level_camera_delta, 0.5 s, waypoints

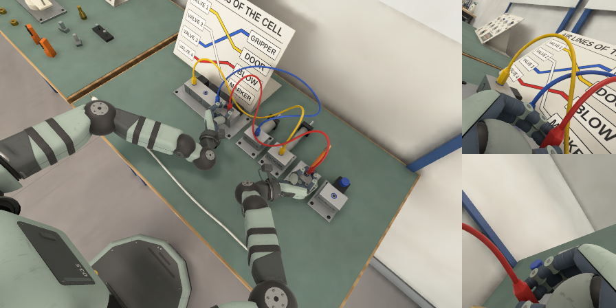R 278 659 283, 65 10 75, 76 1 -65, 11, tips 13 26 104, 20 49 105, 5 50 105, -8 36 47. L 35 663 506, 74 12 66, 66 3 -75, 11, tips 14 -27 104, 19 -51 105, 5 -50 105, -8 -36 47. Base. Camera 738, 6 89 45, 100 -7 0

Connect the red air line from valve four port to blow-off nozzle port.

R500496501499500501489t499521492i498491497m500491496r500500500 L501503500500500501489t501481493i499510497m499508496r500500500 B500500500
